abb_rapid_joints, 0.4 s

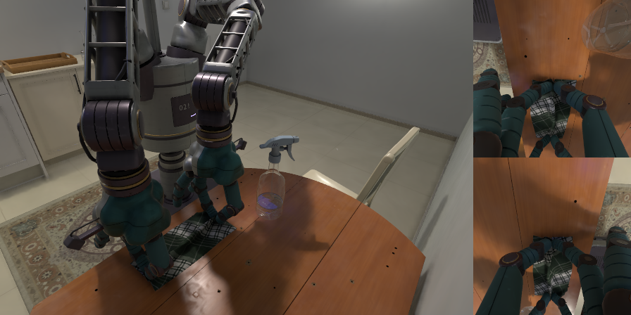R joints 8 56 -36 76 17 44 139, 713 -563 820, -1 -1 -100, -100 -5 1, 0, tips 0 -16 232, 37 141 225, 0 10 236, -37 145 220. L joints -19 88 36 53 -61 68 -114, 707 -337 820, 0 0 -100, 100 6 0, 0, tips 0 18 232, 37 -137 227, 0 -10 235, -37 -124 232. Torso joints 120. Camera 1115 -720 1354, -56 64 -53, 74 67 2
T_ROB_R: MoveAbsJ [8.0,56.4,-36.3,76.5,16.5,44.0,138.9], vmax, fine, tool0;
T_ROB_R: g_MoveTo 0.0;
T_ROB_R: Set_thumb [0.0,-16.1,232.5];
T_ROB_R: Set_index [36.8,141.1,224.9];
T_ROB_R: Set_middle [0.0,9.6,235.7];
T_ROB_R: Set_ring [-36.8,145.2,220.4];
T_ROB_L: MoveAbsJ [-19.2,88.0,36.3,53.2,-61.2,68.3,-114.2], vmax, fine, tool0;
T_ROB_L: g_MoveTo 0.0;
T_ROB_L: Set_thumb [0.0,17.8,232.2];
T_ROB_L: Set_index [36.8,-137.4,227.2];
T_ROB_L: Set_middle [0.0,-10.0,235.2];
T_ROB_L: Set_ring [-36.8,-123.8,232.0];
Set_torso [120.0];

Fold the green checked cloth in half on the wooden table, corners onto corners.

T_ROB_R: MoveAbsJ [7.6,55.9,-36.6,76.8,16.4,44.3,139.0], vmax, fine, tool0;
T_ROB_R: Set_thumb [0.0,-1.2,226.6];
T_ROB_R: Set_index [36.9,142.7,223.5];
T_ROB_R: Set_middle [0.0,-12.9,225.8];
T_ROB_R: Set_ring [-36.9,127.6,230.2];
T_ROB_L: MoveAbsJ [-19.2,87.5,36.3,53.7,-60.9,68.6,-114.1], vmax, fine, tool0;
T_ROB_L: Set_thumb [0.0,4.0,226.4];
T_ROB_L: Set_index [36.9,-141.6,223.6];
T_ROB_L: Set_middle [0.0,11.5,225.3];
T_ROB_L: Set_ring [-36.9,-123.9,231.9];
